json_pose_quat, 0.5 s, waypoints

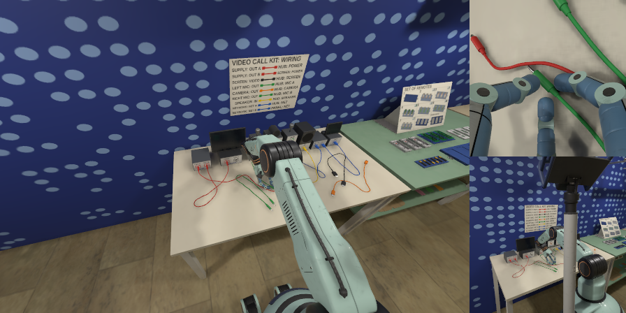R 502 -128 17, -52 -36 -77, 63 45 -63, 19, tips 0 -18 147, 16 7 146, -16 7 146. Base. Head -14 44. Camera 52 190 731, 70 -17 -69, -24 -97 0
{"arm": {"position": [0.502, -0.128, 0.017], "rotation": [0.156, -0.430, -0.838, 0.297], "gripper": 0.019, "thumb": [0.000, -0.018, 0.147], "index": [0.016, 0.007, 0.146], "middle": [-0.016, 0.007, 0.146]}, "base": [0.000, 0.000, 0.000], "head": [-0.244, 0.767]}

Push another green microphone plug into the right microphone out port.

{"arm": {"position": [0.501, -0.128, 0.014], "rotation": [0.157, -0.430, -0.838, 0.296], "gripper": 0.000, "thumb": [0.000, -0.014, 0.147], "index": [0.000, 0.000, 0.137], "middle": [0.000, 0.000, 0.137]}}
